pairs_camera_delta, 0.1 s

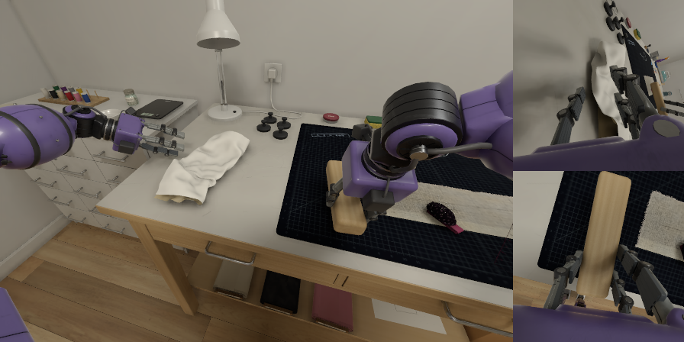R 200 67 454, 6 49 87, 98 11 -13, 59. L -271 -81 690, 81 20 55, 56 -54 -63, 54. Camera 429, 0 -78 -63

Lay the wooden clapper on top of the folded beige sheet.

R: position x=+0 y=-1 z=-1 rotation rx=+0.4 ry=+0.0 rz=-0.1 grip=-14 | L: position x=+10 y=+15 z=-7 rotation rx=+0.0 ry=+0.1 rz=+0.0 grip=+1
